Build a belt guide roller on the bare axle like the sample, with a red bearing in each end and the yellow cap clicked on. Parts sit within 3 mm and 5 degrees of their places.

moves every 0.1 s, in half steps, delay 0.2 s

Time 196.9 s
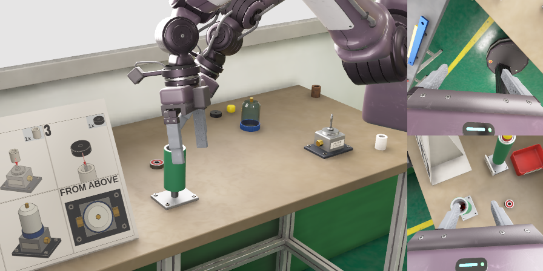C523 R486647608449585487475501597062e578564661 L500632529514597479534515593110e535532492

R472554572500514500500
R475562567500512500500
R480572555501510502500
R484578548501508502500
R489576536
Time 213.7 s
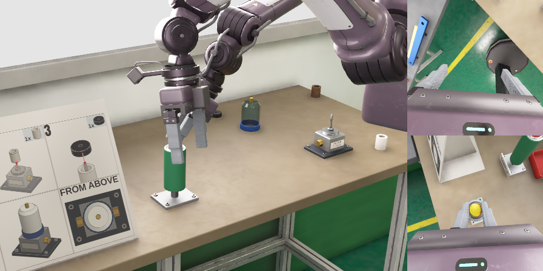C523 R488654592450585482465500594025e573572655 L500632529514597479534515593110e535532492

hold
hold
R502514501
R504504501
R504496501
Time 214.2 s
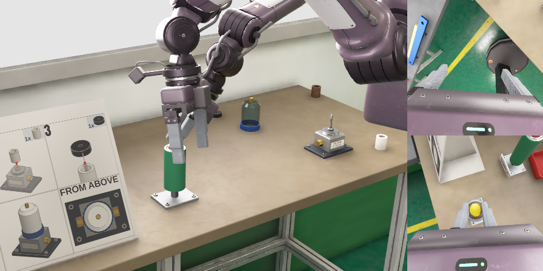C523 R488654592449584481465500594025e573573656 L500632529514597479534515593110e535532493

R504490499
R504488499
hold
hold
hold
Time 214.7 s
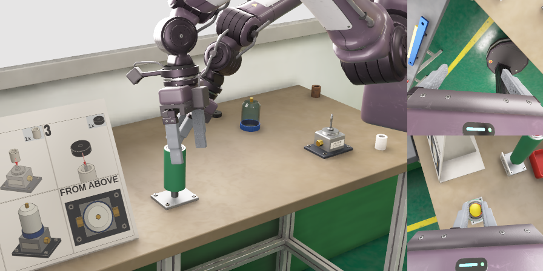C523 R488654592451585482465500594025e573572655 L500632529514597479534515593110e535532492

R502492499498500501516
R502494499
R502496499
hold
hold
hold
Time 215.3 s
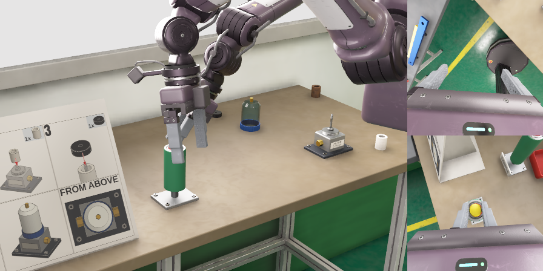C523 R487653591450585481465500594039e573572655 L500631529514597479534515593110e535532492

hold
R505500503
hold
hold
hold
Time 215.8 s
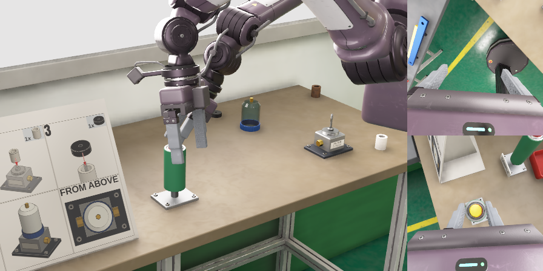C523 R488654592450585481465500594041e573572656 L500632529514597479534515593110e535532492

R514478505500500500505
R525458510500500500516
R544440517e522460529
R560434523500500500521
R569440527
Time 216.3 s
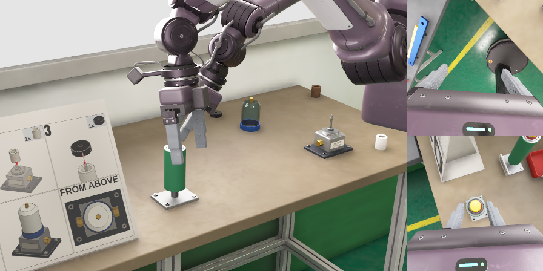C523 R493646594450585481465500594057e576567660 L500632529514597479534515593110e535532492

R569452527500500500504
R556464522
R539476514
R521490507
hold
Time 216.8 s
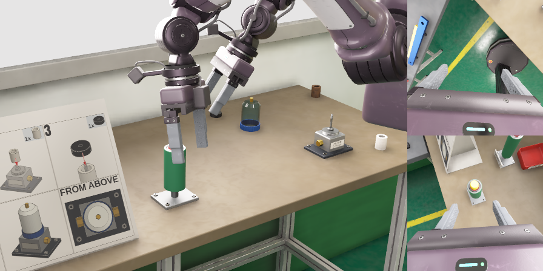C523 R508634600450585481465500594070e586560671 L500632529514597479534515593110e535532492

hold
hold
R504498501
hold
hold
hold
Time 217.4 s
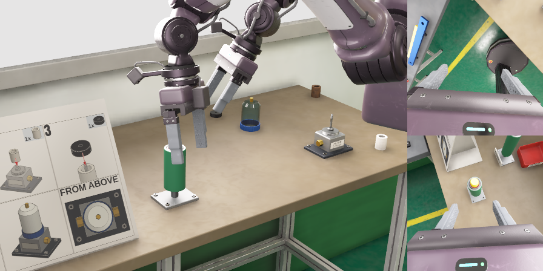C523 R509634600450585481465500594070e587559671 L500632529514597479534515593110e535532492

hold
hold
hold
hold
hold
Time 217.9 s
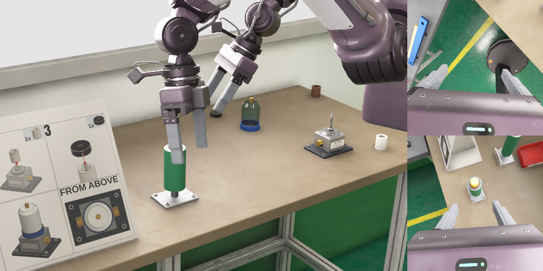C523 R509634600450585481465500594070e587559671 L500632529514597479534515593110e535532492

hold
hold
hold
hold
hold
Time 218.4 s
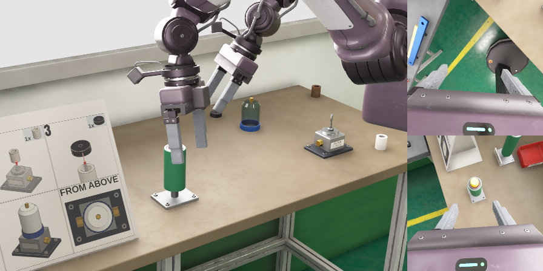C523 R509634600450585481465500594070e587559671 L500632529514597479534515593110e535532492

done
